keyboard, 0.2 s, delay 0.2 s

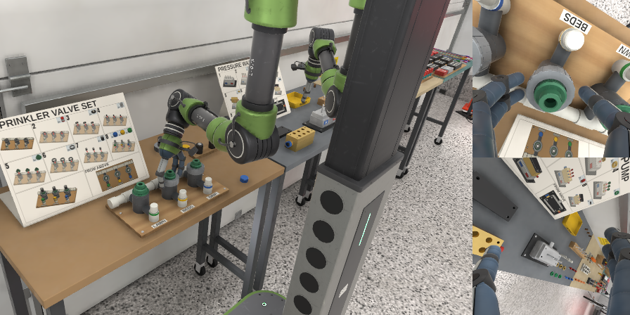R 333 533 1570, -8 71 70, -8 -71 70, 126, tips 0 -75 146, 12 74 147, -12 74 147. L -135 708 1051, -1 100 0, -38 -1 -93, 69, tips 0 44 146, 12 -42 147, -12 -42 147. Camera 792, 5 50 86, 99 -11 0

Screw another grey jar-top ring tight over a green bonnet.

L> x21 thumb 0 -12 0 index 0 12 0 middle 0 12 0
